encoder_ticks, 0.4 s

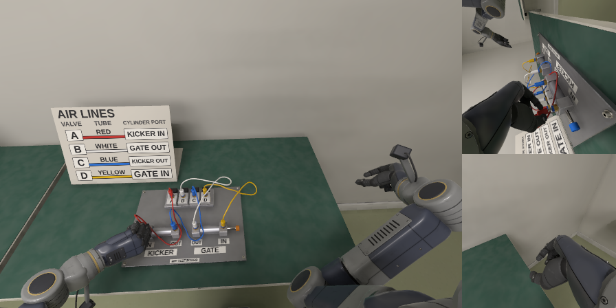R joints -4 21 54 119 10 -90 16, 443 -404 213, 47 33 -82, 57 -82 0, 14, tips 15 27 125, 15 67 126, 7 44 74, -10 40 66, -21 39 60. L joints -45 -44 51 104 111 -46 -161, 384 252 84, 88 -4 -47, 0 100 -8, 3, tips 15 -34 124, 16 -58 125, 7 -44 68, -10 -41 60, -21 -40 54. Torso joints 685. Base. Camera 111 -4 696, 68 -3 -74, -5 -100 0
1997,2282,2668,3400,2166,1029,2234,14,15,27,125,15,67,126,7,44,74,-10,40,66,-21,39,60,1541,1549,2625,3226,3312,1521,218,3,15,-34,124,16,-58,125,7,-44,68,-10,-41,60,-21,-40,54,685,0,0,2048

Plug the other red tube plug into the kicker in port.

1997,2282,2668,3400,2166,1029,2234,14,15,27,125,15,68,125,6,44,74,-10,40,66,-21,39,60,1541,1549,2625,3226,3313,1521,218,9,15,-29,125,16,-63,126,7,-44,68,-11,-42,59,-21,-41,54,685,0,0,2048
